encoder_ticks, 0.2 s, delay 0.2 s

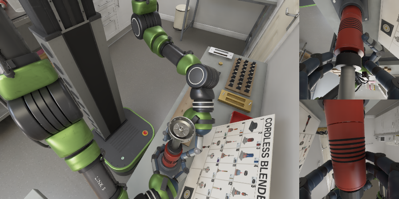R joints 13 22 28 -89 80 -46, 478 -82 899, -32 94 -14, -95 -32 -1, 53, tips 0 -36 145, 12 35 147, -12 35 146. L joints -21 0 94 32 -49 -169, 478 -72 955, -14 -63 -77, 97 -23 0, 59, tips 0 39 146, 12 -38 146, -12 -38 147. Torso joints 772. Base. Camera 521 -265 1434, -38 47 -79, 78 63 0
2197,2295,2366,1037,2958,1529,53,0,-36,145,12,35,147,-12,35,146,1812,2051,3116,2416,1496,128,59,0,39,146,12,-38,146,-12,-38,147,772,0,0,2048

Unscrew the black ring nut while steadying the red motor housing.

2196,2297,2363,1036,2958,1528,38,0,-20,143,12,20,144,-12,20,144,1811,2049,3118,2412,1498,134,53,0,34,146,12,-33,147,-12,-33,147,772,0,0,2048
